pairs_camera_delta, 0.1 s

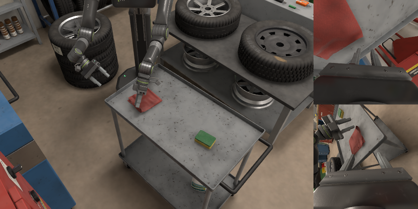R -315 -145 1594, 73 65 23, -68 62 39, 70. L -110 -1 1520, -25 94 24, 20 29 -93, 30. Camera 2001, -3 -66 -76

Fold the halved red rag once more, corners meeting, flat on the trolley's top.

R: position x=+0 y=+0 z=+0 | L: position x=-5 y=-4 z=+9 rotation rx=+4.6 ry=-7.5 rz=-0.4
